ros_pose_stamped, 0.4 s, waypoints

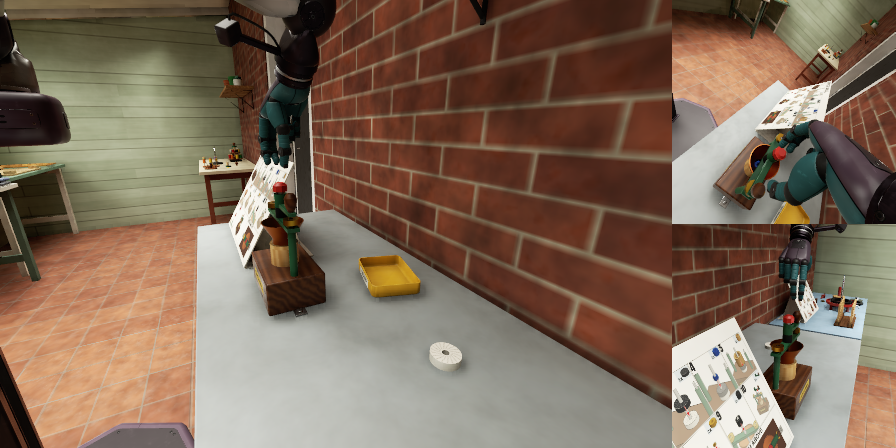R 410 -321 296, -1 -1 -100, 25 97 -1, 51, tips 15 15 125, 23 81 126, 6 81 125, -10 40 66, -21 39 59. Base. Camera 93 -791 348, 67 68 -31, 71 -71 -2
pose: {position: {x: 0.4103, y: -0.3208, z: 0.2962}, orientation: {x: -0.126, y: -0.992, z: 0.004, w: 0.007}}
gripper: {position: 0.0508}
thumb: {thumb_x: 0.0155, thumb_y: 0.0154, thumb_z: 0.1246}
index: {index_x: 0.0233, index_y: 0.0812, index_z: 0.1256}
middle: {middle_x: 0.0060, middle_y: 0.0812, middle_z: 0.1250}
ring: {ring_x: -0.0097, ring_y: 0.0400, ring_z: 0.0658}
little: {little_x: -0.0213, little_y: 0.0392, little_z: 0.0595}
base: {forward: 0.0000, left: 0.0000, turn_left: 0.000}

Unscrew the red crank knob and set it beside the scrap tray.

pose: {position: {x: 0.4280, y: -0.2927, z: 0.2969}, orientation: {x: -0.567, y: -0.824, z: -0.001, w: 0.002}}
gripper: {position: 0.0484}
thumb: {thumb_x: 0.0150, thumb_y: 0.0168, thumb_z: 0.1245}
index: {index_x: 0.0233, index_y: 0.0787, index_z: 0.1256}
middle: {middle_x: 0.0060, middle_y: 0.0792, middle_z: 0.1258}
ring: {ring_x: -0.0097, ring_y: 0.0400, ring_z: 0.0662}
little: {little_x: -0.0213, little_y: 0.0393, little_z: 0.0601}
